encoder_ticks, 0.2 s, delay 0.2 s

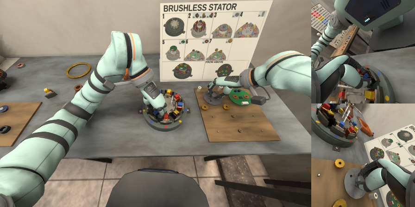R joints 63 86 -43 122 106 -62 21, 496 -222 876, 0 0 -100, 66 75 0, 12, tips 13 26 104, 19 51 105, 5 52 104. L joints 70 27 -27 114 145 -132 14, 382 18 914, 0 0 -100, 59 81 0, 9, tips 13 -25 105, 13 -56 105, 5 -37 63. Torso joints 137. Base. Head 3 41. Camera 215 3 1230, 54 5 -84, 6 -100 -2
2765,3027,1560,3439,3253,1340,2288,12,13,26,104,19,51,105,5,52,104,2843,2356,1740,3348,3699,549,2203,9,13,-25,105,13,-56,105,5,-37,63,137,0,0,2048,2086,2518

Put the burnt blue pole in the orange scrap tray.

2764,3028,1560,3438,3254,1341,2286,0,15,41,100,18,43,102,5,44,101,2843,2355,1739,3347,3698,549,2203,0,12,-31,105,13,-50,105,5,-36,62,137,0,0,2048,2086,2519
